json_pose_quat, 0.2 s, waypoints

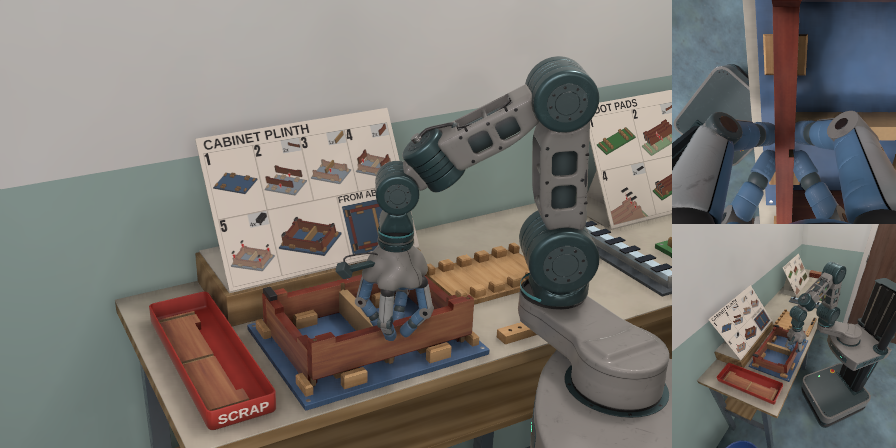R 432 -44 84, 0 0 -100, -2 -100 0, 23, tips 0 -20 156, 22 0 157, 0 22 157, -20 0 156. Base. Camera 140 1167 885, 28 -85 -44, -95 -31 -1
{"arm": {"position": [0.432, -0.044, 0.084], "rotation": [0.001, 1.000, -0.009, -0.002], "gripper": 0.023, "thumb": [0.000, -0.020, 0.156], "index": [0.022, 0.000, 0.157], "middle": [0.000, 0.022, 0.157], "ring": [-0.020, 0.000, 0.156]}, "base": [0.000, 0.000, 0.000]}

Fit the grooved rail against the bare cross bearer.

{"arm": {"position": [0.432, -0.044, 0.075], "rotation": [0.001, 1.000, -0.005, -0.001], "gripper": 0.008, "thumb": [0.000, 0.004, 0.142], "index": [-0.014, 0.000, 0.132], "middle": [0.000, -0.015, 0.132], "ring": [0.015, 0.000, 0.132]}, "base": [0.001, 0.000, 0.000]}
